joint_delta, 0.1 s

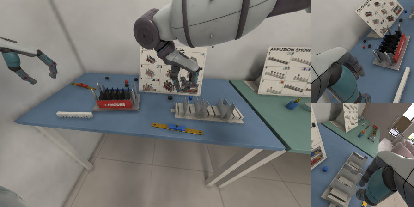R joints 155 8 -107 99 101 -112 157, 663 64 170, 3 -6 -100, 27 -96 7, 1, tips 22 43 153, 24 74 155, 9 54 92. L joints 22 65 62 110 88 -104 -12, 470 661 205, 0 0 -100, -97 26 0, 50, tips 22 -23 153, 30 -93 154, 6 -93 154. Torso joints 279. Camera 256 32 416, 71 28 -65, 37 -93 0

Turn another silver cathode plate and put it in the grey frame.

R514505460487556509554501t499501500i499499500m500500500 L500500501500500499500501t500500500i500501500m500500500
